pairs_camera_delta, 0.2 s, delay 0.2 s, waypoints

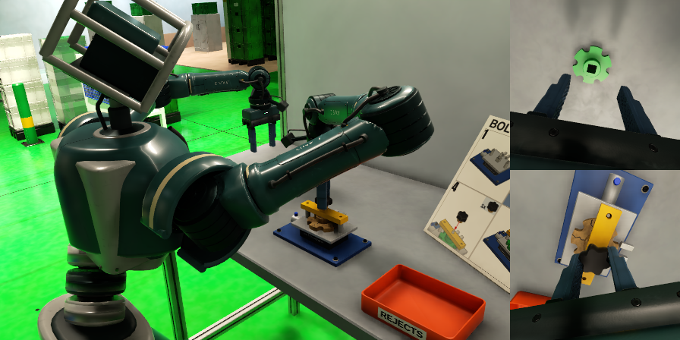R 155 66 1007, 6 93 37, 30 -38 88, 34. L 25 -76 1378, 6 93 37, -80 27 -54, 62. Base. Camera 555, -6 -93 -37

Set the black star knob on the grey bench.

R: position x=-1 y=-1 z=+0 rotation rx=-1.4 ry=-21.2 rz=-8.5 grip=-33 | L: position x=+0 y=+0 z=-1 | base forward=+0 left=+0 turn_left=+0.0
